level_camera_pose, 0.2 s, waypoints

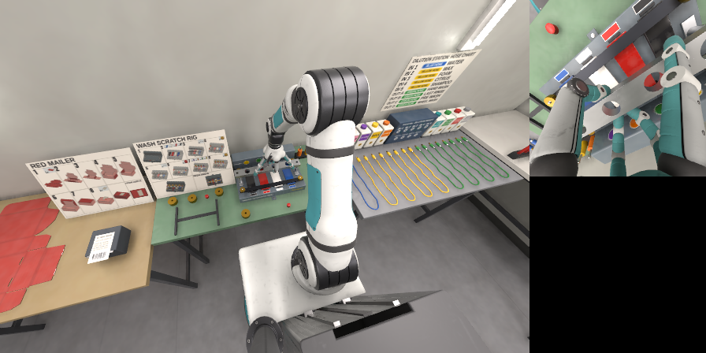R 42 704 569, -2 100 1, -23 -1 97, 33, tips 0 -31 146, 97 -34 141, 12 18 146, -11 18 146, -95 -34 142. Base. Head -14 54. Camera 837, 0 81 58, 100 0 0
R510676392498600501477499597033t500500500i500500500m500500500r500500500l500500500 B500500500 E500500

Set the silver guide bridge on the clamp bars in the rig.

R513677393498600501477499597018t500531481i499502501m506473488r493474489l501503501
